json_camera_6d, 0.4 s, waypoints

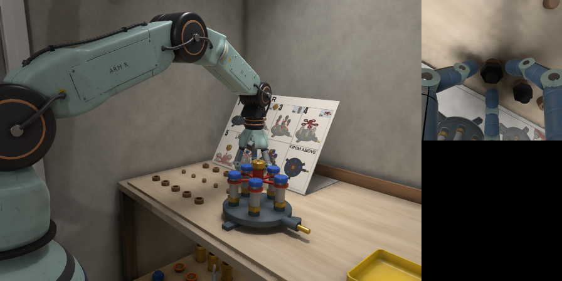R 131 108 1008, -1 98 22, -73 -15 66, 39, tips 0 -27 147, 24 14 147, -24 14 146. Camera 379, 0 -97 -23
{"arm": {"position": [0.131, 0.108, 1.008], "rotation": [-0.678, 0.155, -0.718, -0.735, -0.154, 0.660], "gripper": 0.039, "thumb": [0.000, -0.027, 0.147], "index": [0.024, 0.014, 0.147], "middle": [-0.024, 0.014, 0.146]}}

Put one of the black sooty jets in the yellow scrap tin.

{"arm": {"position": [0.131, 0.119, 1.011], "rotation": [-0.667, 0.157, -0.728, -0.745, -0.156, 0.649], "gripper": 0.035, "thumb": [0.000, -0.025, 0.146], "index": [0.022, 0.012, 0.147], "middle": [-0.022, 0.013, 0.147]}}
